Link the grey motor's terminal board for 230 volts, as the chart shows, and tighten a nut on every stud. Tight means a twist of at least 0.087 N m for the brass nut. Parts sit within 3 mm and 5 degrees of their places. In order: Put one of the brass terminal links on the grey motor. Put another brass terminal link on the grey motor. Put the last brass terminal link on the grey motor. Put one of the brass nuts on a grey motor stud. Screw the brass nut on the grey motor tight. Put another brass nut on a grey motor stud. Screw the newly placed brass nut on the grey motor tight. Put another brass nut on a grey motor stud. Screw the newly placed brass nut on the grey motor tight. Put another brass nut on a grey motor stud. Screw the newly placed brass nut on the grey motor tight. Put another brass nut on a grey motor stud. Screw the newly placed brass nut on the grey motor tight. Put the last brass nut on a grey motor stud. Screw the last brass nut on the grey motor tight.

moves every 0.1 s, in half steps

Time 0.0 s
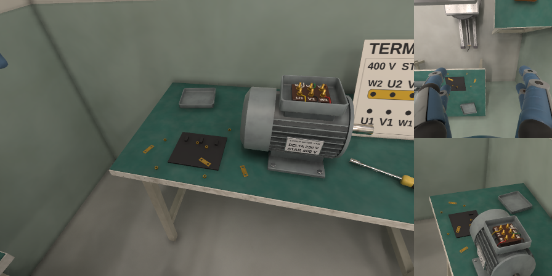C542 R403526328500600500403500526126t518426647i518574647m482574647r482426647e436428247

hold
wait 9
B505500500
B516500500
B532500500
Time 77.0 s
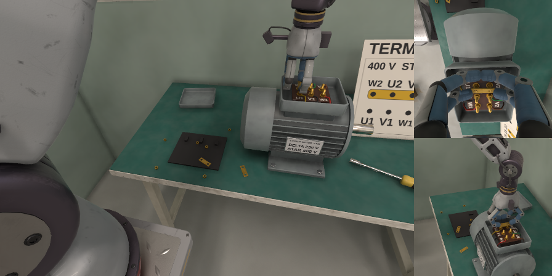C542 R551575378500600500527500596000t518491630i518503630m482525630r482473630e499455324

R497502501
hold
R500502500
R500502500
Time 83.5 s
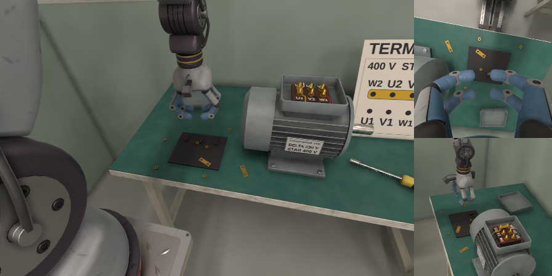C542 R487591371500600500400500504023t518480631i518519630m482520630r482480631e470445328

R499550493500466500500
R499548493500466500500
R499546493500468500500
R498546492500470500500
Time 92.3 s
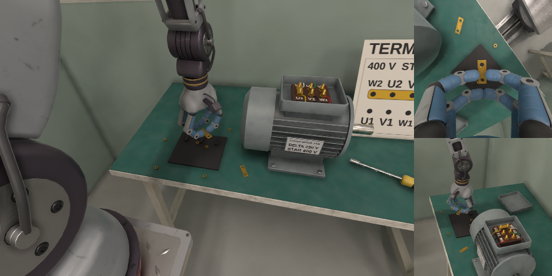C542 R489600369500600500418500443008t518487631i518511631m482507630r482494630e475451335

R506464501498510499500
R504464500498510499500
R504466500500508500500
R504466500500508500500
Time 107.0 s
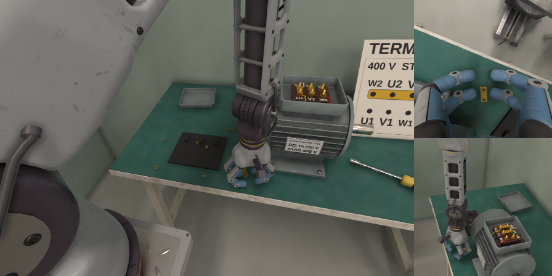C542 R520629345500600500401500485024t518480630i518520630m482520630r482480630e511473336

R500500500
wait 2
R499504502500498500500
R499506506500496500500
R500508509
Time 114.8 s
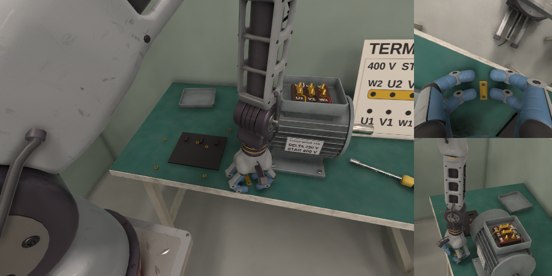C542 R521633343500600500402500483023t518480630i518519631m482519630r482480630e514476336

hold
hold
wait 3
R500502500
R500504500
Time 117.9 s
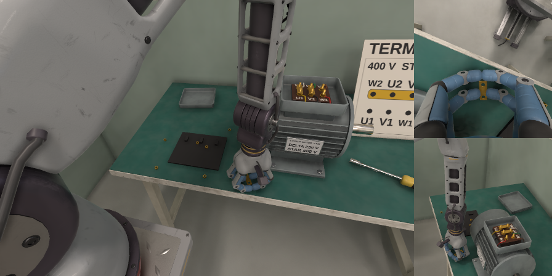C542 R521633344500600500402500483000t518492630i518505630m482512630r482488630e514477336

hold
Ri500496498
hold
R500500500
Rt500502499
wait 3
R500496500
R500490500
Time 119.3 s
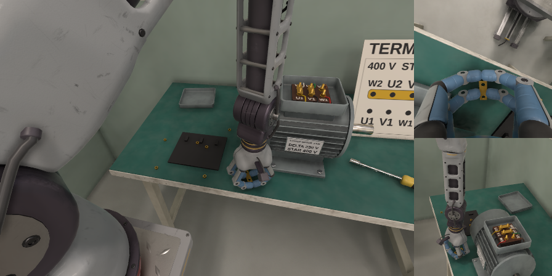C542 R521629344500600500402500483000t518492630i518505630m482512630r482488630e512473335

R500482500
R500484500
hold
R500496500
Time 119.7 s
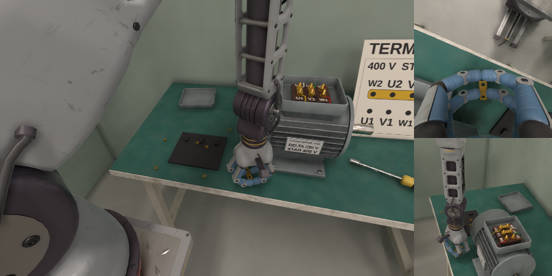C542 R521627344500600500402500483000t518492630i518505630m482512630r482488630e511471334

hold
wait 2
R500498500
R500494500
R500488500500502500500
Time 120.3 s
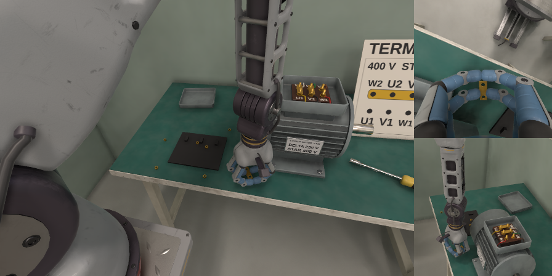C542 R521626344500600500402500483000t518492630i518505630m482512630r482488630e510470333

R502484501
R502478501500502500500
R500474500500504500500
R500472500500504500500
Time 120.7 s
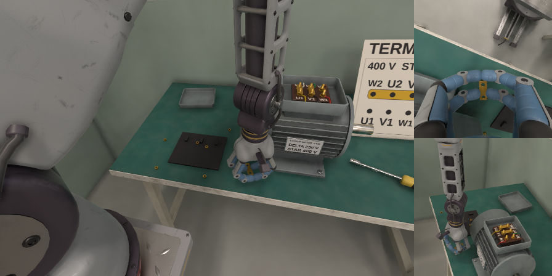C542 R521621344500600500401500485000t518492630i518505630m482512630r482488630e508466331

R500468500500504500500
R500466500500504500500
R500464500500506500500
R502464501
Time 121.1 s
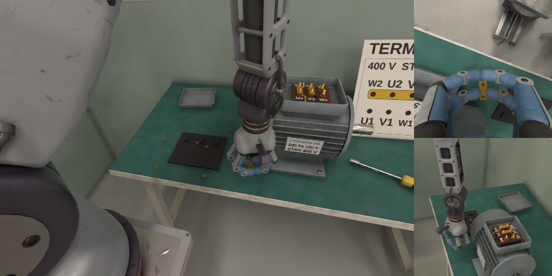C542 R521614344500600500401500488000t518492630i518505630m482512630r482488630e504460327

R502464501500504500500
R502466501499504502500
R500468500499504502500
R502468501500504500500
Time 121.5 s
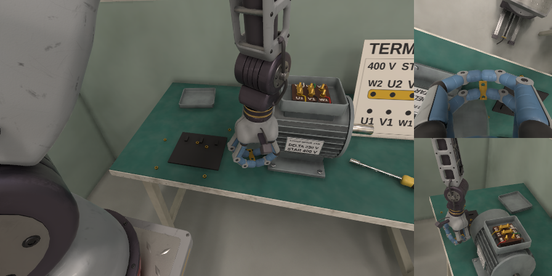C542 R521607344500600500400500491000t518492630i518505630m482512630r482488630e500454323

R501466503500506500500
R501464503
R500466500500504500500
R501468498500504500500
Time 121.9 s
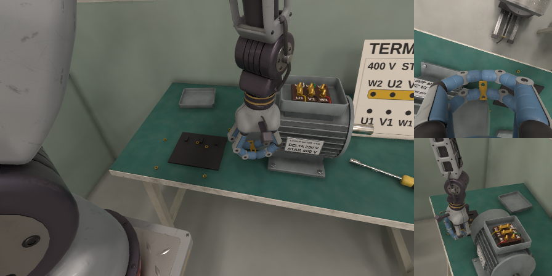C542 R522599344500600500400500495000t518492630i518505630m482512630r482488630e496449319

R503466499500506500500
R502466501
R499466502500504500500
R499468502500504500500
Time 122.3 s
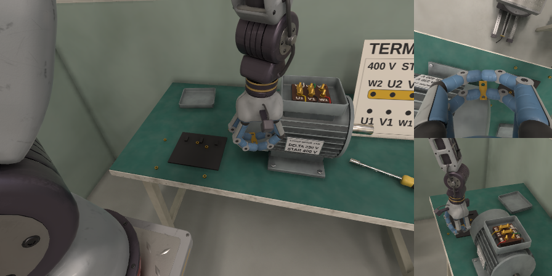C542 R522592344500600500400500498000t518492630i518505630m482512630r482488630e491445314

R500466500500504500500
R502466501500506500500
R502466501
R504466502499504502500
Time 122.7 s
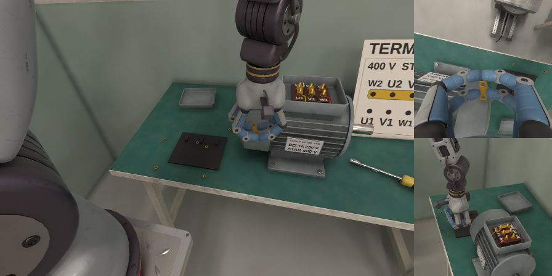C542 R522585344500600500400500501000t518492630i518505630m482512630r482488630e487441310

R504464502499504502500
R505466503500506500500
R506468501
R510470503500504500500
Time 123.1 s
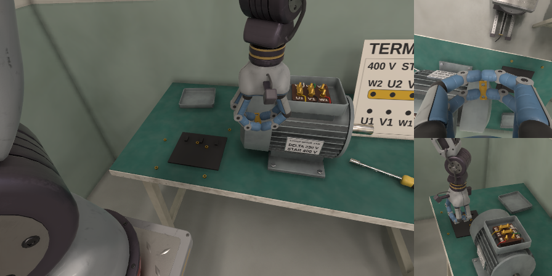C542 R523577345500600500400500505000t518492630i518505630m482512630r482488630e483438306

R512470504500504500500
R515472506500504500500
R520472504500504500500
R525478504500506500500
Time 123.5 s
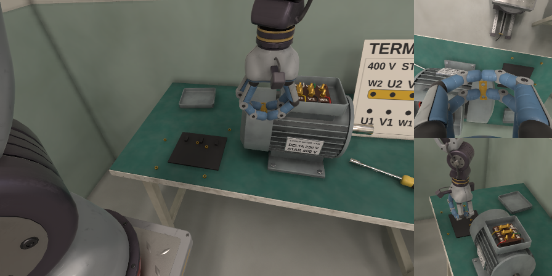C542 R526571346500600500400500508000t518492630i518505630m482512630r482488630e481437303

R528480506500506500500
R530486507
R532490508500504500500
R532494508500506500500
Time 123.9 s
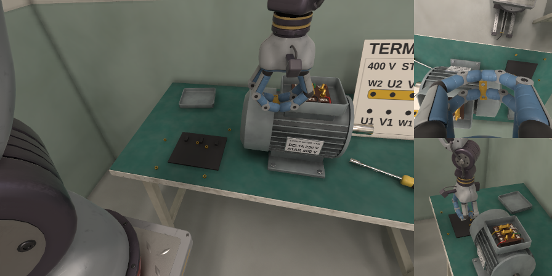C542 R533568347500600500401500512000t518492630i518505630m482512630r482488630e483438303

R532496508
R533498506500504500500
R533500506500504500500
R533502506500504500500
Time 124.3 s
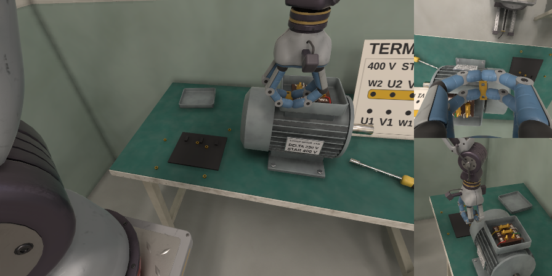C542 R540567349499600500401499515000t518492630i518505630m482512630r482488630e487439305

R535500507500504500500
R535502507500506500500
R534502509
R534502509500504500500
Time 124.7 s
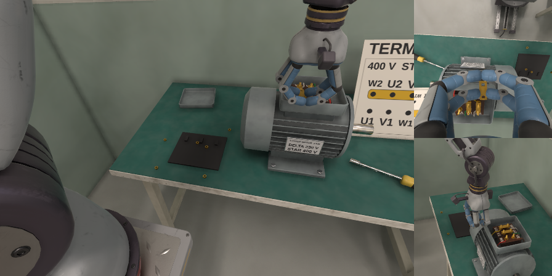C542 R547568350499600500402499518000t518492630i518505630m482512630r482488630e492442307

R535502507500504500500
R533502506501506498500
R532502508
R532500508500504500500
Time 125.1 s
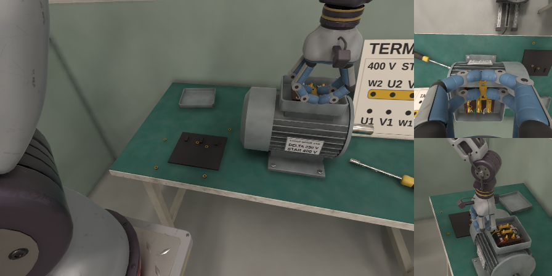C542 R554568352500600500402500522000t518492630i518505630m482512630r482488630e496445308

R532502508500504500500
R529502509500504500500
R526500507500504500500
R522502505500504500500
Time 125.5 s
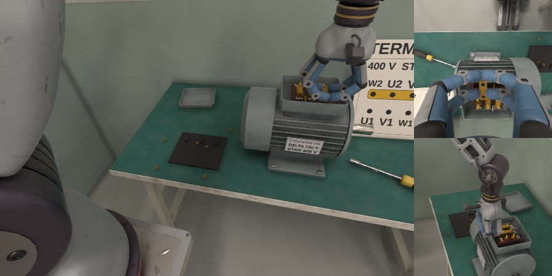C542 R561568354499600500403499525000t518492630i518505630m482512630r482488630e500448310

R519500503
R514500503
R510500503500502500500
hold
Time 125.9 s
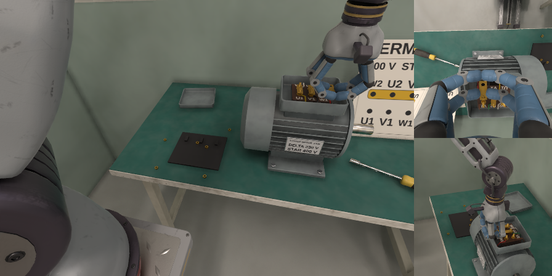C542 R564568354499600500403499526000t518492630i518505630m482512630r482488630e502449310

hold
hold
R502500505
R503500511
R505502516
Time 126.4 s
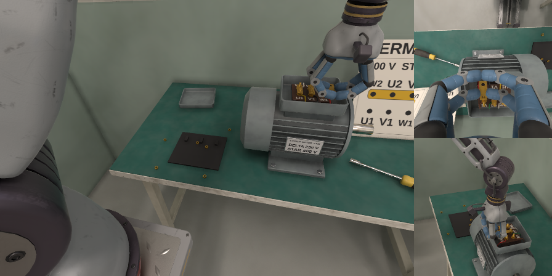C542 R564568355499600500404499526000t518492630i518505630m482512630r482488630e503450311

R505502521
R507502522499500497500
R508502523
R507504524
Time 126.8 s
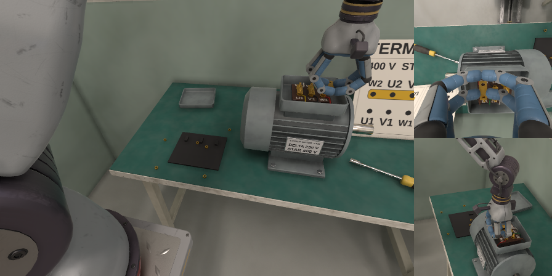C542 R566569360500600500404500526000t518492630i518505630m482512630r482488630e504452314

R506506523500498500500
R507508522
R507512522
R507514522
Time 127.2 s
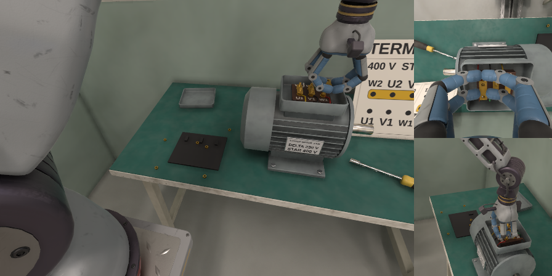C542 R567571365500600499403500526000t518492630i518505630m482512630r482488630e506455317

R506512519
R503512515
R502508513
hold
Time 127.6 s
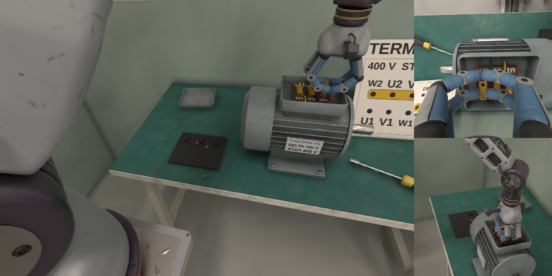C542 R568573368500600500403500526000t518492630i518505630m482512630r482488630e507457320

R500502500
hold
hold
R499506502
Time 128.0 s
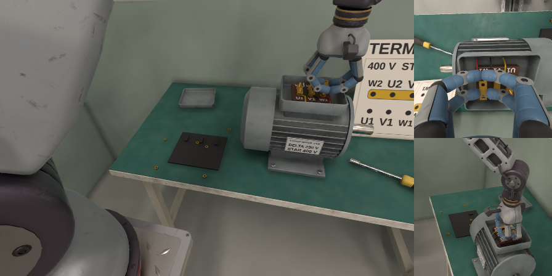C542 R568573368500600500403500526000t518492630i518505630m482512630r482488630e507457320

R500510504
R500508504
hold
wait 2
R500502500
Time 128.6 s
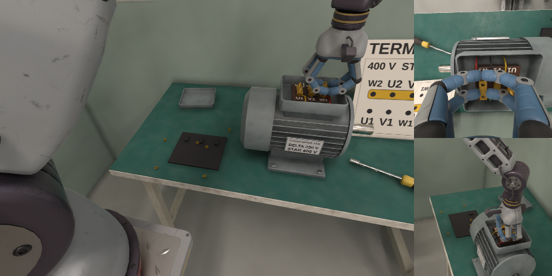C542 R568575369500600500403500526000t518492630i518505630m482512630r482488630e508458320

hold
R499502502
hold
R500502500
